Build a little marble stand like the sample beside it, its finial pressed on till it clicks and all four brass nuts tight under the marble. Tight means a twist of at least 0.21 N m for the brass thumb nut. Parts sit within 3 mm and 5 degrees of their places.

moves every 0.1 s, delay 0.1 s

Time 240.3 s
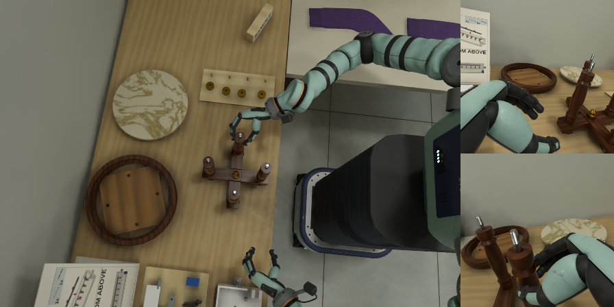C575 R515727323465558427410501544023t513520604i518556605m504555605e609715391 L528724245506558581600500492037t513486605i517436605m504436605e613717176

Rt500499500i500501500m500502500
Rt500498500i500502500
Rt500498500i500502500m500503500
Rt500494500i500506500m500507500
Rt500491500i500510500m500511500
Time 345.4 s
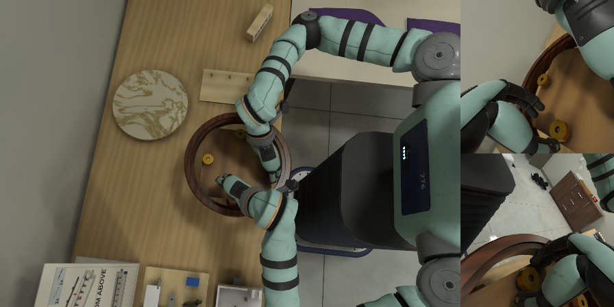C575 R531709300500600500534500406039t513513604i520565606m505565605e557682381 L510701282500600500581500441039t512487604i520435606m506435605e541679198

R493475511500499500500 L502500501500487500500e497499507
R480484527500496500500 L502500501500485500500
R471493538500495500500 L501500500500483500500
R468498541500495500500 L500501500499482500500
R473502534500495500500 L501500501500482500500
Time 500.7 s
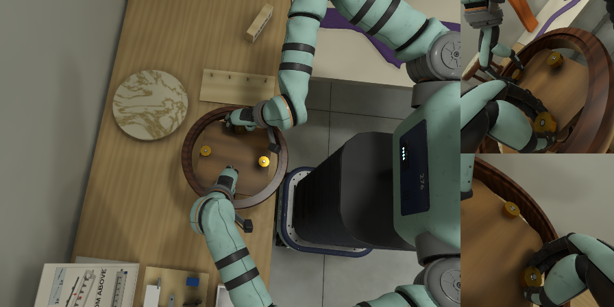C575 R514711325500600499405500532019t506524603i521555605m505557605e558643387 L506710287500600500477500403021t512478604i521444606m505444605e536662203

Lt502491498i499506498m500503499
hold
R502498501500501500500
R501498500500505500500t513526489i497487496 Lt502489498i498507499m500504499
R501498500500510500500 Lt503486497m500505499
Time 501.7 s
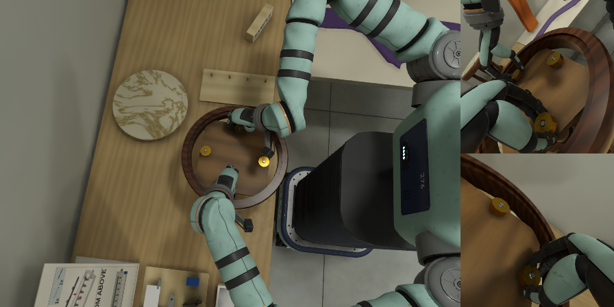C575 R514711326500600500412500547018t508525603i521557605m504554604e555641382 L506710287500600500477500403022t512479605i520444606m506445605e536662203

Lt502495499i500503499
Rt512521493i497488497m500492497 Lt502496499i500502499m500501500
Rt504507499i499496499m499497499 Lt501498500i500501500m500501500
Rt500499500i500501500m499500500 Lt500500499i500499500m500499500
Rt500499500i500501500m500501500 Lt500501500i500499500
Rt501499500i500502500m500502500 Lt500502500i500498500m500498500
Rt501498500i500502500m500502500 Lt500502500i500497500m500497500
Rt502493500i500506500m500506500 Lt500505500i499493500m500494500
Rt504491500i499507500m500508500
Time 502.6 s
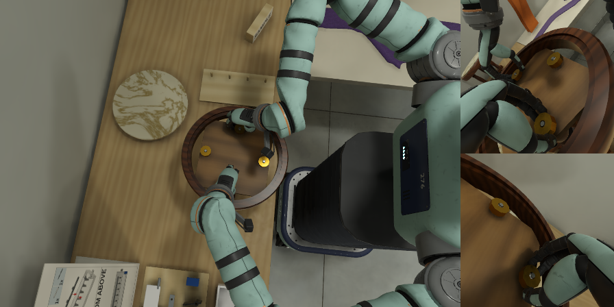C575 R514711326500600500412500548024t507522604i522559605m504557605e555641382 L507710287500600500477500403027t512481605i520441606m506442605e536662203

Rt504494501i499504500m501506500 Lt501503500i500496500m500496500
Ri499500500m501502500 Lt501501500i500499500
hold
Rt501501500
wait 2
R500498500500499500500 L502499500500499500500i500501500
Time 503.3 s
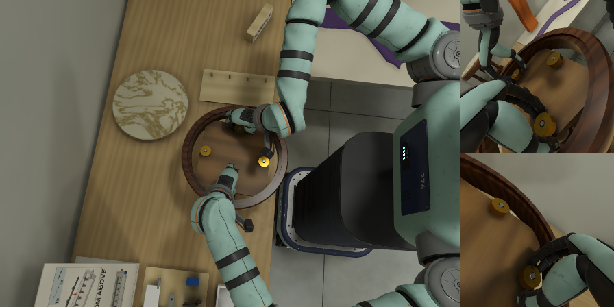C575 R514711326500600500412500548036t512515605i520564605m505564605e555641382 L507710287500600500477500403037t513485604i520436606m506437605e536662203

R500498500500496500500 L502499500500496500500
R501499500500488500500 L501498500500488500500
R501499500500477500500 L501498500500478500500
R501499500499464500500 L502499500499467500500e505479489
R501499500499455500500 L501499500499458501500
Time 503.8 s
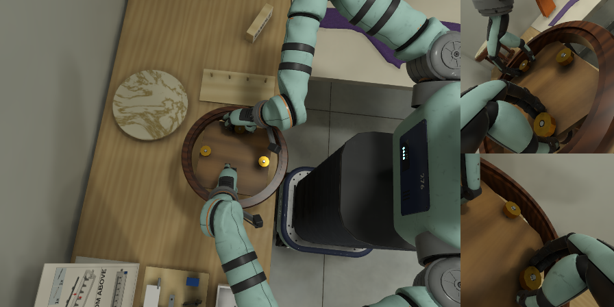C575 R514711325501600500403501523036t512515604i520564605m505564605e557643387 L507711287501600499503499400036t513485604i520437606m506437605e537659200

R502499501500450500500 L502498500500454501500
R502499501499449500500 L502498500501453500500
R501499501499450500500 L501498500501454500500
R499499500499452500500 L500498500500455500500
R499498499498453500500 L500499499500455501500
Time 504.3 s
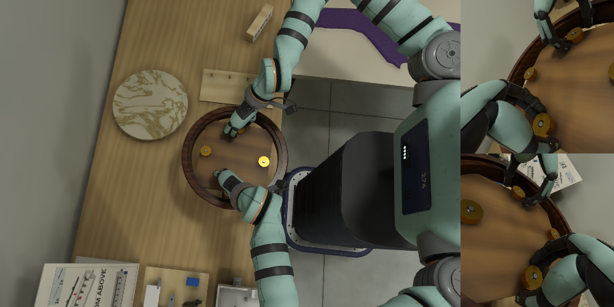C575 R514711326501600502424502434036t512515604i520564605m505564605e568649401 L507711287501600500579499438036t513485604i520437606m506437605e538647201

R500498499498454500500 L501499500500456501500
R501498499499453500500 L501498500499456500500
R501498499499451500500 L501498500498455500500
R501498498499465500500 L502498500498468501500
R501498498499485500500 L502498499499486501500
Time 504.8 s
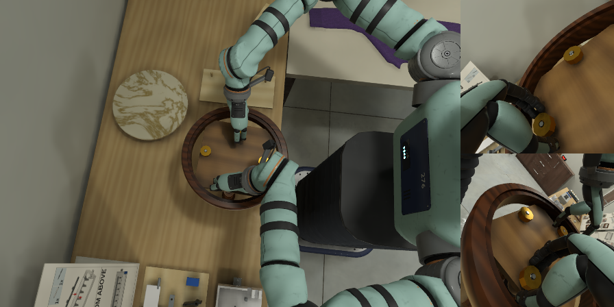C575 R513711326500600500503500400036t512515604i520563605m505564605e565658398 L507711287500600501599500516036t513485604i520437606m506437605e534641218

R502498498
hold
hold
hold
hold
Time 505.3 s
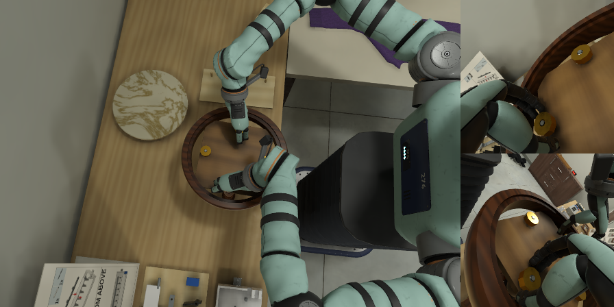C575 R514711325500600500510500400036t512515604i520563605m505564605e563659396 L507710287500600500597500522036t513485604i520437606m506437605e534639222

R500499500 L500499500
hold
R501499499
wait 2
R502498500t500504500i500496500m500496500 Lt500496500i500505500m500504500
Rt500505500i500495500m500495500 Lt500490500i500511500m500510500
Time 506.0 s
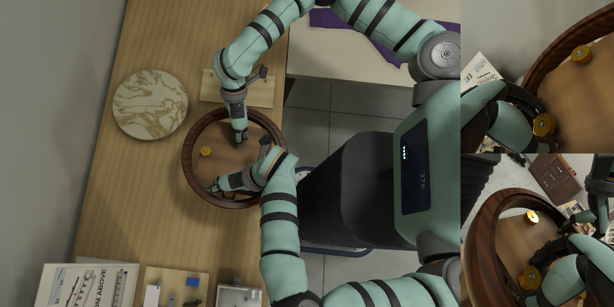C575 R513711326500600500510500400036t512515604i520563605m505564605e563660396 L507711287500600500597500522036t513485604i520437606m506437605e534639223

R502498500i500495500 L501498500500502500500t500488500i500512500m500512500
Rt500504500i500495500m500495500 L501498500500504500500t500490500i500507500m500505500
Rt500504500m500496500 L501499500500510500500t500498499i500503499m500501499
Rt501504499m500498499 L501499500500519500500t501492498i499505498m499503498
Rt501509498i499496499m500497499 L501499500500531500500t501487496i499507497m499506497
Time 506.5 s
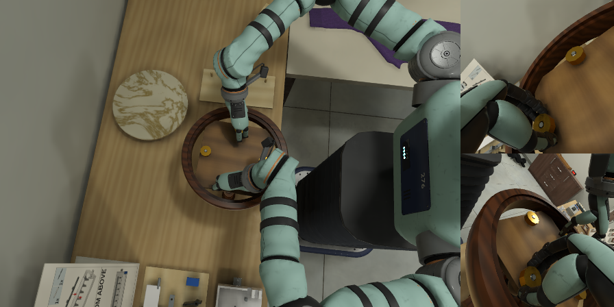C575 R514711326500600499510499400025t512520605i520557606m505557605e563659396 L507710287500600500599500510024t512480605i520445606m506443606e534640220

R501499500t501513496i499494498m500495498 L501499500500542500500t501485496i499508498
L501499499501548500500t501485496i499509498m500508498e509515462
Rt501513497i499493498m500493498 L501499499501549500500
L501499499500549500500m500507498
L500499499500548499500
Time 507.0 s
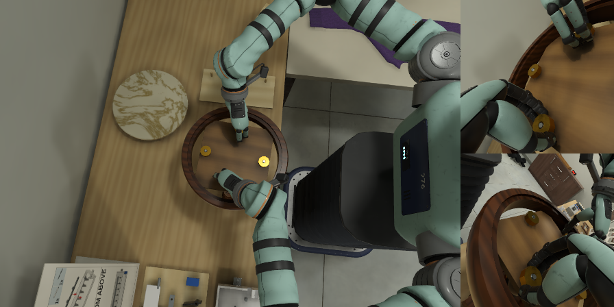C575 R514711326500600500510500400022t513522604i520556605m505557605e563660397 L507711287500600499574499433021t513479605i520446606m505444605e537647203

L500499500501547499500
L500499500501546500500
L500499500501547500500
L500499500501548499500
L500499500500549499500
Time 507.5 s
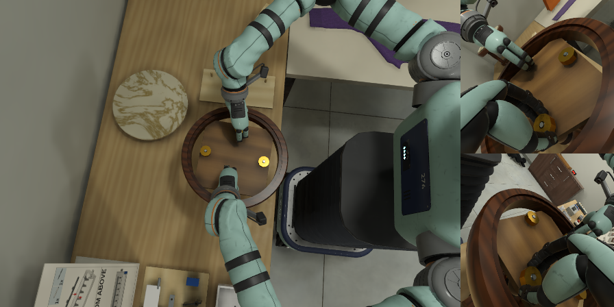C575 R514711326500600500510500400022t513522604i520556605m505557605e563660397 L507711287499600499492499400021t514479605i521446606m505445605e538656200

L501499501500547499500
L501499501500530499500
L501499501500511499500
Lt498485496
hold
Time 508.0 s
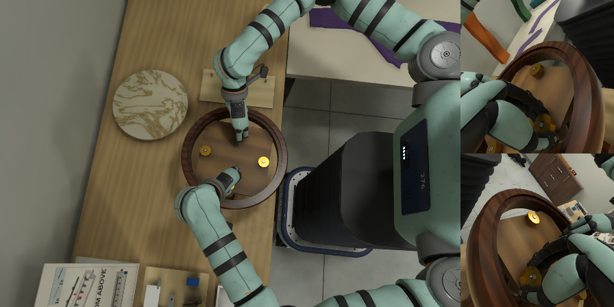C575 R514711326500600500510500400022t513522604i520556605m505557605e563660396 L507711287500600501441501419021t515479605i521446606m505445605e534663212

Lt498488497i499507498m500504498
L501499501499499500500t499495499i499503499m500502499
L501499501499497500500t500501500i500499500m500499500
L501498501500488500500t500501500m500499500
L501499501500478500500t500501500i500498500m500498500
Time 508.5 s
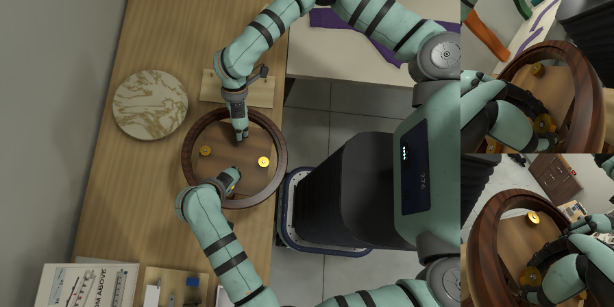C575 R514711326500600500510500400022t513522604i520556605m505557605e563660397 L506711288500600500445500417024t514481605i521445606m505444605e534662212

L502499500500467500500t500502500i500497500m500497500
L502499499500457500500t500504500i500494500m500495500e509483474
L502498499500453500500t499506499i500492499m500494500
Rt503511497i499494499 L501498499501453500500t499503499i499494499m500495500
Ri499494499 L502498500501452500500t499500499
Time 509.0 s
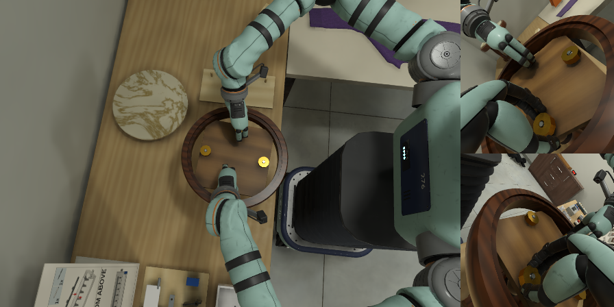C575 R514711326500600500510500400017t511525604i520554605m505554604e563659397 L506711287500600499515499401035t514486605i521438606m505438605e538655200

L502498500500452500500t499499500
Rt502509498i499494499m500496499 L502498500500453500500
Rt502508498i499495499m500497499 L501498500500452501500
Rt502507499 L501498500500451501500t500499500
Rt503505499i499496499m500498500 L501498501500452501500
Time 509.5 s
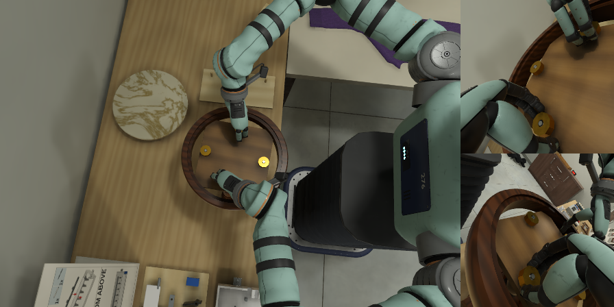C575 R514711326500600500510500400020t511523604i520556606m505556605e563659396 L507711287501600500588499452037t513486604i520436605m505436605e537644204

Rt503505499 L501498501499452501500
Rt503505499i500496499m500498500 L501498500498454501500
Ri500496499 L501498500498470501500
Rt503506499
Rt503508499i499494499m500496499
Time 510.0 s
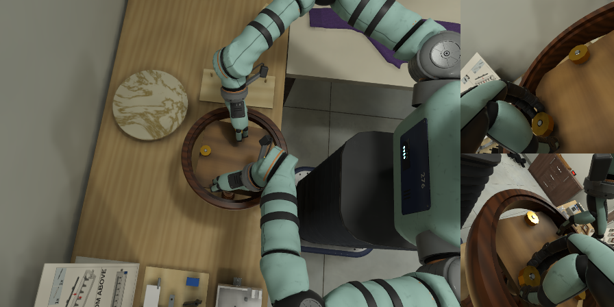C575 R514711326500600499510499400022t511522604i521557606m505557606e563659396 L507711288500600501598500522036t513485604i520436605m505436605e534638223

Rt503509498m500495498
Rt503510498 L501498499t500498500i500502500m500502500
Rt503508499m500497499 L501498500500501500500t500493500i500507500m500508500
Rt503506499i499495499 L500498500500503500500t500489500i500511500m500512500
Rt503505499i499496499m500498499 L500498499500510500500t500489500i500511500m500511500
